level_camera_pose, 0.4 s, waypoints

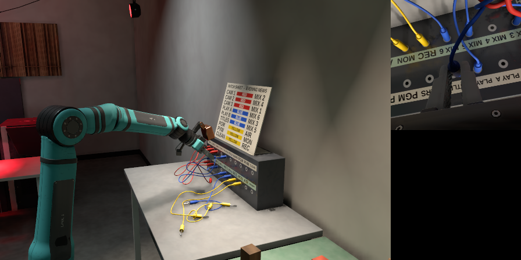R 67 426 1438, 69 68 26, -35 -1 94, 13. Camera 604, 0 20 98, 100 1 0
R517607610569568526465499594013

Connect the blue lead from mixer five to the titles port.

R525610608569568524466500594000
